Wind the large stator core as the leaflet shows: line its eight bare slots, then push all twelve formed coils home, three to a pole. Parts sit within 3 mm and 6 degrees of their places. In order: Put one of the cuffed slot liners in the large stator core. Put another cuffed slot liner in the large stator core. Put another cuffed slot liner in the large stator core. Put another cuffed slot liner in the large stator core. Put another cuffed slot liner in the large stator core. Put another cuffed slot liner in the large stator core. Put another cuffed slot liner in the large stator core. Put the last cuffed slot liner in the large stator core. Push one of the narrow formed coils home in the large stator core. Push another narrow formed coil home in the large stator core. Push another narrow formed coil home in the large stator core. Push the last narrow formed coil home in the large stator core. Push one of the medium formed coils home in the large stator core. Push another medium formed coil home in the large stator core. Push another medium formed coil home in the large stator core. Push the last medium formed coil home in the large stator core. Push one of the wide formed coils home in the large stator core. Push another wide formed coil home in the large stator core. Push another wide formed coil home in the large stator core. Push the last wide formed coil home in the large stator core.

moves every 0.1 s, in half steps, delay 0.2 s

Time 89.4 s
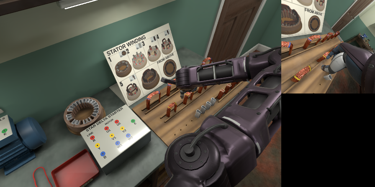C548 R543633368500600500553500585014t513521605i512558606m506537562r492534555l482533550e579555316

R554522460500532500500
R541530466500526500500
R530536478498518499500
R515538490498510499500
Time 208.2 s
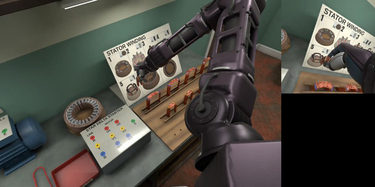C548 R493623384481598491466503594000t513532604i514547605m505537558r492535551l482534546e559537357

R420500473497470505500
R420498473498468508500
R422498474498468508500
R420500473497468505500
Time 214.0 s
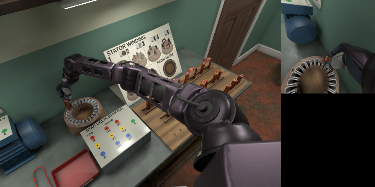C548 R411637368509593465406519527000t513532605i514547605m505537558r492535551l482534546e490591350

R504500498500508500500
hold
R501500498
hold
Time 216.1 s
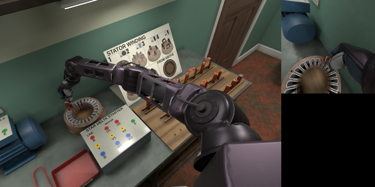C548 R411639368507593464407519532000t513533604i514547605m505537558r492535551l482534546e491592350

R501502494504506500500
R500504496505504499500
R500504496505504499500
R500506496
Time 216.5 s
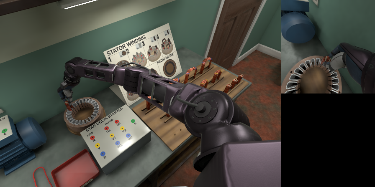C548 R411640368507594466408519534000t513533604i514547605m505537558r492535551l482534546e492593351

R502508497503502499500
R501510498
R501510498
R502510497
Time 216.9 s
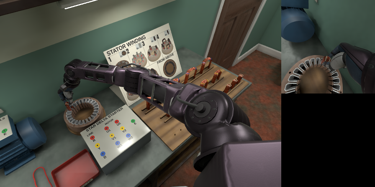C548 R411642368507595468409519537000t513533604i514547605m505537558r492535551l482534546e492593351

R502508497
R501506498
R501506498
R502506497
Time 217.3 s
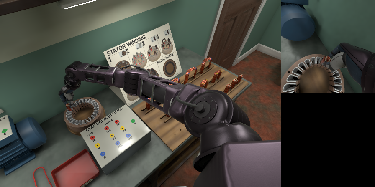C548 R411644368507595468409519537000t513533604i514547605m505537558r492535551l482534546e492594350

hold
hold
hold
hold
hold
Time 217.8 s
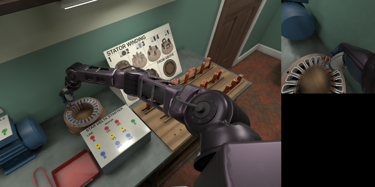C548 R411646368507595468409519537000t513533604i514547605m505537558r492535551l482534546e492595349

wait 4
Rt501502500i500498500
Rt500501500i500499500
Rt500498500i500502500
Rt500497500i500504500
Rt500492500i499509500m500500501r500500501l500500501
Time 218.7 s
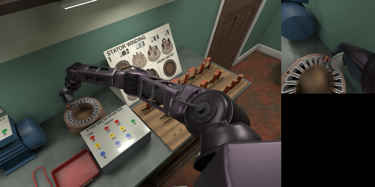C548 R411646368507595468409519537000t513532604i513547605m505537558r492535551l482534546e492595350

Rt500487500i499514499m500500502r500500502
Rt500488500i499514499m500499503r500499503l500499502
Rt500493500i500510499m500499503l500499502
Rt500498500i500502500m500500502r500500502l500499502
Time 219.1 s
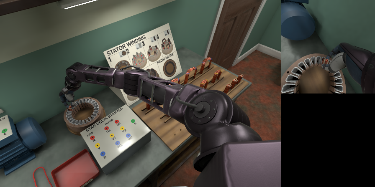C548 R411646368507595468409519537013t513522604i513558605m505537559r492534552l482534547e492595349

Ri500497501m500500502r500500502
Rl500500501
Rm500500501
hold
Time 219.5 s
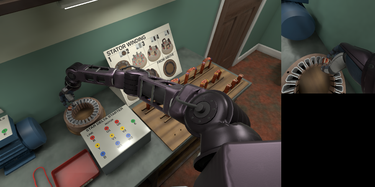C548 R411646368507595468409519537019t513518604i513562605m505536562r492534555l482533549e492595349

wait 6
R504492498508500507500
R504486498516500512500
R501486498519500516500
R496488500517498515500t500504500i500494500
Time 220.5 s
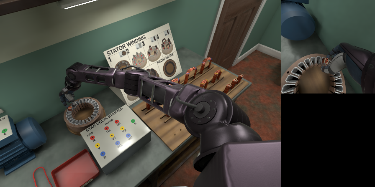C548 R411645368507595469409518537018t513518604i513561606m505536562r492534555l482533550e493595350

R496494500513498513500e517496510
R499498497509500508500t500504500i500494500
Rt499504500i500494500
R502498497502500501500t500504500i501494500
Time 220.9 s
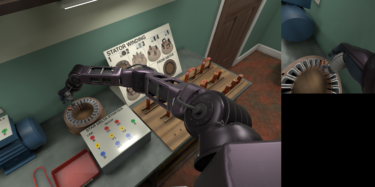C548 R410643368496598482407503537014t513521604i513557606m505536562r492534555l482533550e499595354

Ri501494500
Rt500504500i501494500
Rt500504500i500494500
Rt500504500i500494499
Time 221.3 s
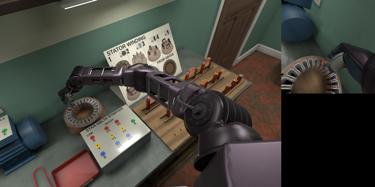C548 R410643368494599484407500538006t513525604i513550606m505536562r492534555l482533550e500595354

Rt500504500i501495499
R501502498t500504500
R501504498t500504500i500498500
R501506498t500504500
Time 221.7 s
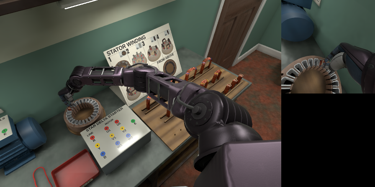C548 R410643368494599484407501538000t513529604i514544605m505536562r492534555l482533550e500595354

R501504498t500505500
R501504498t500503500
Rt500506498i501493498m500500499r500500499
R503504499t501512495i502488495m500500497r500500498l500500498
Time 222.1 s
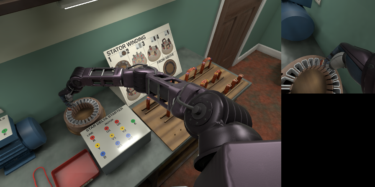C548 R410644368494599484407501538000t513533605i514543605m505536562r492534555l482533550e500595354

R503506499t502516493i503484493l501500498
R503508499m500500497r500500497
R502512497m500500497l501501498
Rr500500498
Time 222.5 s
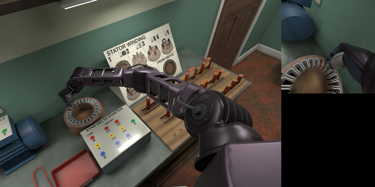C548 R410644368494599484407500538000t512534604i514542605m505536561r492534554l482533549e500596354

R504514498m500500497r500500498l500500498
R502516497r500500498l500500498
R498500499500500500500m500500497r500500498
R501500498r500500498l500500498
Rm500500498r500501498l500501498
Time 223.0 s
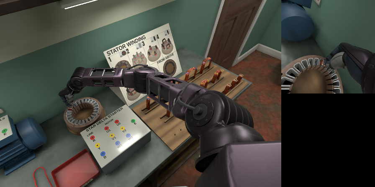C548 R410644368493598484407499538000t512535604i514542605m505537556r492534551l482533546e500596354

R502500497501500498500m500501498
Rr500501499
Rr500501499l500501499
R504498498
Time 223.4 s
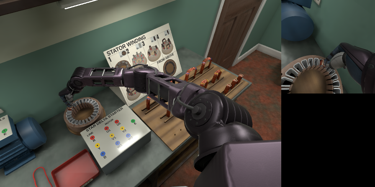C548 R410644368493599484407500538000t512535604i514542605m505537553r492534548l482534543e500596354

R504480498
R508458498r500501499
R531450500501508498500
R560456501502516497500
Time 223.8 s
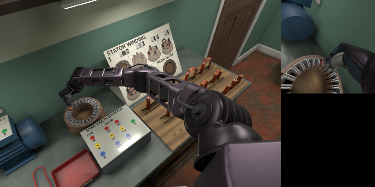C548 R410643368494599484407500538000t512535604i514542605m505538553r492535547l482535543e500595354

R583468501504522498500
R593478500504526498500
R599482499502528497500
R599482499503526495500
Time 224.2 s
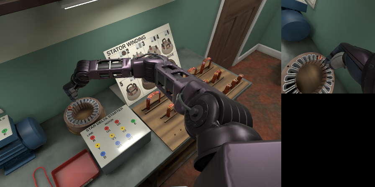C548 R421635369494599487412500547000t512535604i514542605m505538553r492536547l482535542e512587362

R599484499503526495500
R597486502503528495500e531368500
R595488506501530494500
R594488510500532496500
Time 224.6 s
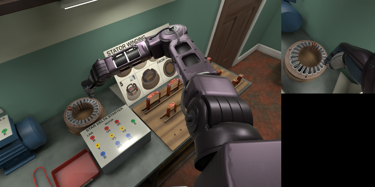C548 R439631369493599491421500561000t512535604i514542605m505538553r492536547l482535542e525563367

R591494515500534496500
R586498519501536494500
R582500519501536494500
R581500521501536494500
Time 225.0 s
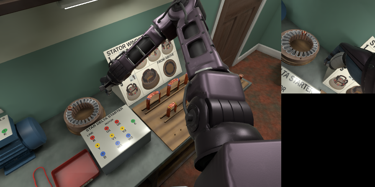C548 R461629371494600494439501579000t512535604i514542605m505538553r492536547l482535542e531544365

R582500519501536494500
R584500520503538495500
R582498519503538495500
R580498518500536496500
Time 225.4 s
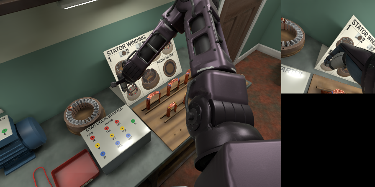C548 R479629375496600496462502592000t512535604i514542605m505538553r492536547l482535542e535537362

R582502519500536496500
R580504518501536494500
R575500515503538495500
R570498512502536497500
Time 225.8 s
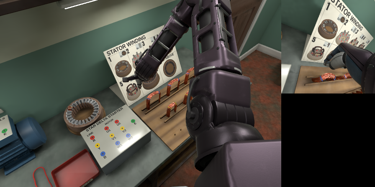C548 R494629379498600497485502599000t512535604i514542605m505538553r492536547l482535542e540531360

R567498510501536498500
R563498508498536499500
R561500507498536499500
R560502508501536498500
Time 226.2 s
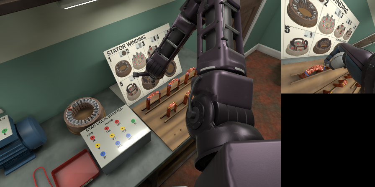C548 R512629382499600499515501599000t512535604i514542605m505538553r492536547l482535542e544528358

R559500510501536498500e501492494
R561498511501536498500
R560498508501538498500
R555500505500534500500
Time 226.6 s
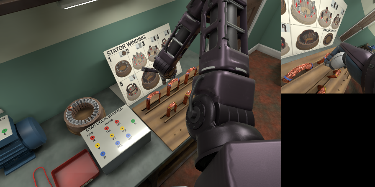C548 R525629384499600499541501591000t512535604i514542605m505538553r492536547l482535542e546526356

R534500502500520500500
hold
R499498497
hold
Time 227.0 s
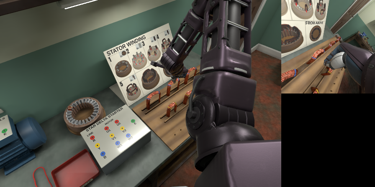C548 R536629386499600499560501580000t512535604i514542605m505538553r492536547l482535542e547525355

hold
hold
R497502498
R495502497
R497500498500502500500
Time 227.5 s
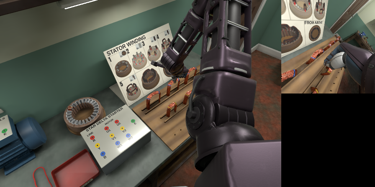C548 R536629386499600499560501580000t512535604i514542605m505538553r492536547l482535542e547525355

hold
hold
R522498502500514500500
R546498505500530500500
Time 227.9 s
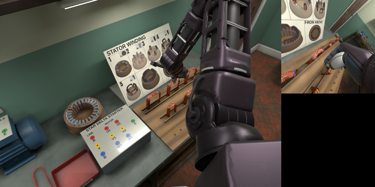C548 R535629386499600499561501579000t512535604i514542605m505538553r492536547l482535542e547525355

R558498509500536500500
R559498510501536498500
R559498510501536498500
R559498507500536500500
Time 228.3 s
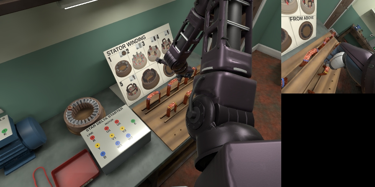C548 R543629387499600499573502568000t512535604i514542605m505538553r492536547l482535542e548525354

R557500506500536500500
R558500505501538498500
R555500502501536498500
R550500502503536499500
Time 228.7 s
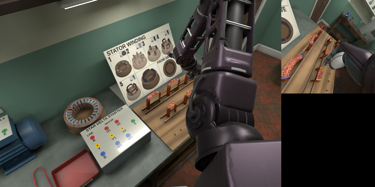C548 R554629389498600499587502549000t512535604i514542605m505538553r492536547l482535542e549525354

R547500500503536499500
R546500497503536499500
R546500497503536499500
R547500500503536499500
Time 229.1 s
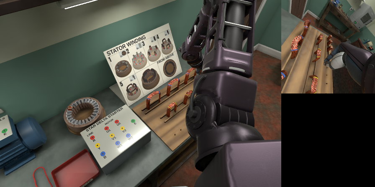C548 R567630390499600501598501520000t512535604i514542605m505538553r492536547l482535542e551526355

R548500501503536499500
R548500501503536499500
R549500499503536499500
R549500499504536498500
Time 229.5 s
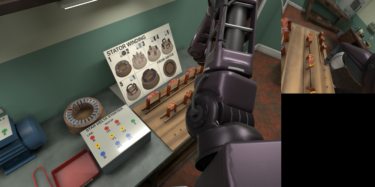C548 R577630390499600503600501494000t512535604i514542605m505538553r492536547l482535542e554529355

R549500499504538498500
R549500499503538499500
R545504499503536499500t502510497i502490496m500500502r500499501l500500501
R542510500504536498500t501501499i500500499m500500505r500498506l501499503
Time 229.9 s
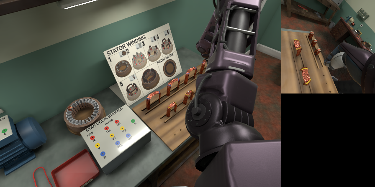C548 R587630391501600506594501467000t512535604i514542605m505538553r492536547l482535542e558533356

R538516502505536496500t501491501i498512501m500499509r500498505l501498506
R536518503503534495500t501495500i499507500l500499504
R535518500503536495500t500487500i498514500r500500502
R533518499505536496500t500495500i499505500m500500502l500500501
